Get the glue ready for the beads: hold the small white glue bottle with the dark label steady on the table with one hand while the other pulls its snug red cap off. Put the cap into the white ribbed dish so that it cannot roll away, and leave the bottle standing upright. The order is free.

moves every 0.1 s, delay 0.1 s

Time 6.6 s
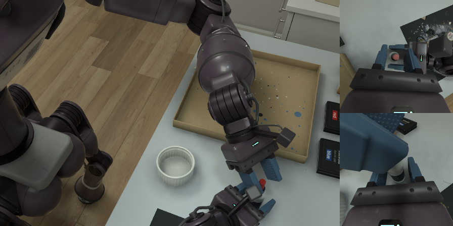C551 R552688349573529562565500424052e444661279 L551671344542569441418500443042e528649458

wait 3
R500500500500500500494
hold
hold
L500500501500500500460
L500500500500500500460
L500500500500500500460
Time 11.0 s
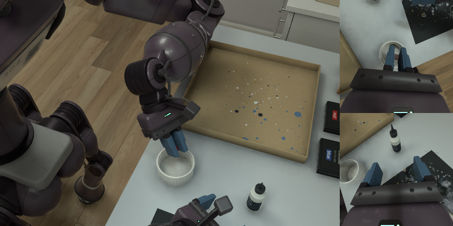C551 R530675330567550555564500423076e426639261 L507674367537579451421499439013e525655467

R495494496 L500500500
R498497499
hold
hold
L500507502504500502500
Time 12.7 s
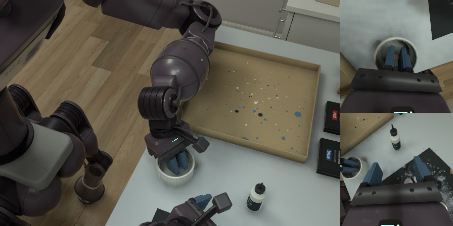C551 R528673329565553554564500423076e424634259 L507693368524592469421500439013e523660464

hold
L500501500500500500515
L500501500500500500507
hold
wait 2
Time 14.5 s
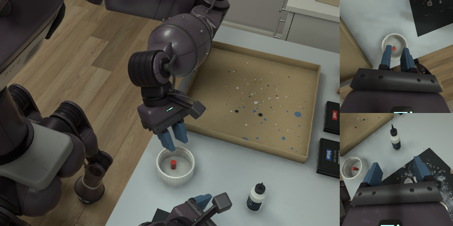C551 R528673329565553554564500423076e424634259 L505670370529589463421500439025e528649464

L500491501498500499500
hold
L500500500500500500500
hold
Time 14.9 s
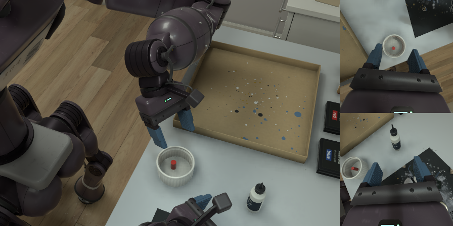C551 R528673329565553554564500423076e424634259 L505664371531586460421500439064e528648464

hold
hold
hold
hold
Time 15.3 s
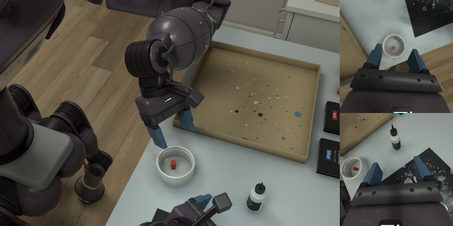C551 R528673329565553554564500423076e424634259 L505664370530587461421500439064e528648464

hold
hold
hold
hold
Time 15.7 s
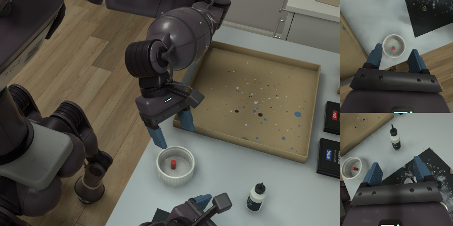C551 R528673329565553554564500423076e424634259 L505664370530587461421500439064e528648464

done
